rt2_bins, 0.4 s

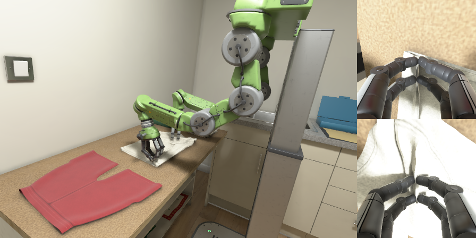R 447 -106 31, 0 0 -100, -42 91 0, 0, tips 18 -8 144, 18 7 143, -18 8 144, -18 -7 144. L 397 190 35, -33 0 -94, 94 8 -33, 0, tips 18 9 145, 18 -5 143, -18 -7 143, -18 8 144. Base. Camera -44 867 466, 43 -86 -28, -88 -47 10

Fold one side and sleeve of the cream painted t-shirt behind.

0 129 128 126 128 129 130 255 128 128 128 128 128 128 128 128 128 128 128 128 129 128 126 130 131 127 255 128 128 128 128 128 128 128 128 128 128 128 127 128 128 128
